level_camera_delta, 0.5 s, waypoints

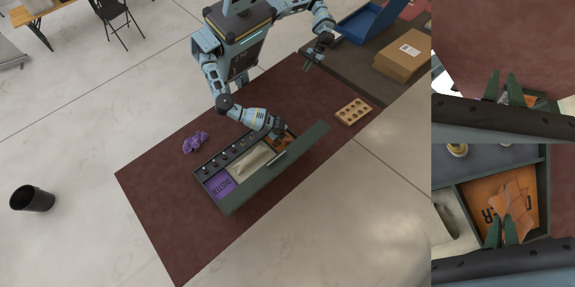R 293 1158 613, 19 97 15, 77 -24 58, 7. L 522 1066 1080, -40 87 -30, 61 0 -79, 16. Base. Camera 2036, -8 89 45, 100 9 0

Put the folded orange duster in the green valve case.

R497520487503500494501 L500500500 B500500500
